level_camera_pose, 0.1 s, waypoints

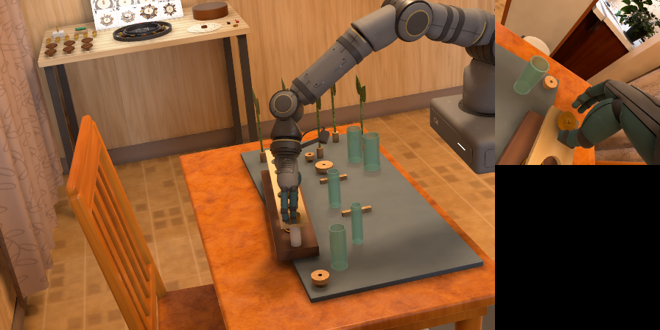R 14 725 1265, 0 100 0, -19 0 -98, 40, tips 13 14 104, 18 66 105, 4 67 105. Base. Camera 845, -5 43 90, 99 11 0
R504681566500600500481500402040t500500500i500500500m500500500 B500500500

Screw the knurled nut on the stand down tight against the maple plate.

R504682567500600500492500400042t499499500i501501500m500499500 B501501500
